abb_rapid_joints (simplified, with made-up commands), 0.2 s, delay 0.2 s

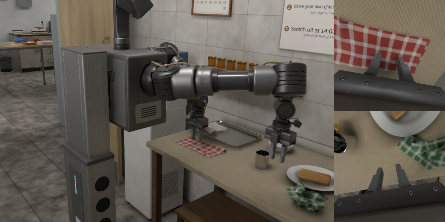R joints 106 61 -122 103 -71 3 131, 467 -466 121, 0 0 -100, -1 -100 0, 32. L joints 94 -4 -123 86 -57 6 1, 494 11 40, 0 0 -100, 1 100 0, 39. Torso joints 706. Base. Camera -635 -1086 689, 61 73 -31, 77 -64 2
T_ROB_R: MoveAbsJ [105.8,60.8,-122.0,103.0,-70.7,3.5,131.3], v10, fine, tool0;
T_ROB_R: g_MoveTo 32.0;
T_ROB_L: MoveAbsJ [93.9,-4.4,-123.5,86.1,-56.6,6.1,0.7], v10, fine, tool0;
T_ROB_L: g_MoveTo 39.0;
Set_torso [705.6];
Set_base [0.0,0.0,0.0];

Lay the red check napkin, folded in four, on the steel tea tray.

T_ROB_R: MoveAbsJ [105.8,60.8,-122.0,102.9,-70.7,3.5,131.2], v10, fine, tool0;
T_ROB_L: MoveAbsJ [95.7,2.8,-123.6,93.1,-56.5,4.3,-0.6], v150, fine, tool0;
T_ROB_L: g_MoveTo 37.0;
